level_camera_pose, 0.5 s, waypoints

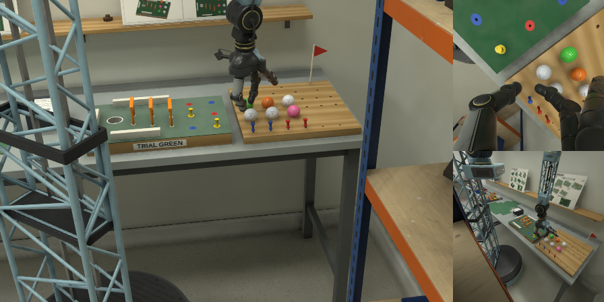R 39 740 1599, 2 99 10, 53 -10 84, 24, tips 0 -25 176, 30 122 160, 0 23 178, -30 125 157. Base. Camera 832, -2 50 87, 100 3 0
R510685650502599510553490584024t500500500i500500500m500500500r500500500 B500500500

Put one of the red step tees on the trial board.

R552689647506600506568491573024t500501500i500504496
